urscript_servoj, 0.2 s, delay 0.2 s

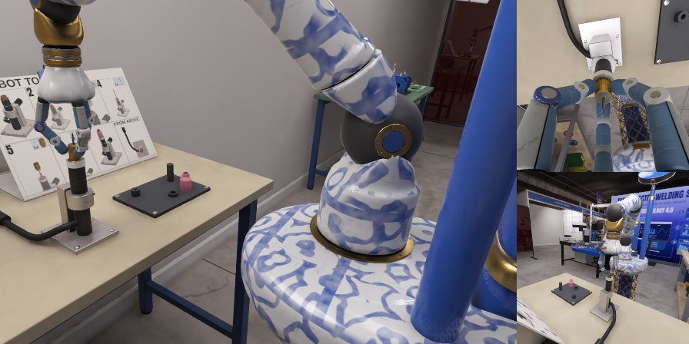R joints -28 39 -28 80 19 66 132, 587 100 198, 0 0 -100, -69 -72 0, 20, tips 0 -17 146, 15 10 147, -15 9 147. Torso joints 531. Camera -16 543 450, 40 -83 -38, -88 -46 7
servoj([-0.4924, 0.6836, -0.4842, 1.3919, 0.3328, 1.1466, 2.2968])
rq_move(220)
set_thumb([0.000, -0.017, 0.146])
set_index([0.015, 0.010, 0.147])
set_middle([-0.015, 0.009, 0.147])
set_torso([0.531])

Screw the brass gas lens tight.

servoj([-0.3832, 0.6551, -0.3043, 1.3918, 0.2033, 1.1255, 1.5660])
rq_move(208)
set_thumb([0.000, -0.020, 0.145])
set_index([0.018, 0.011, 0.146])
set_middle([-0.019, 0.011, 0.146])
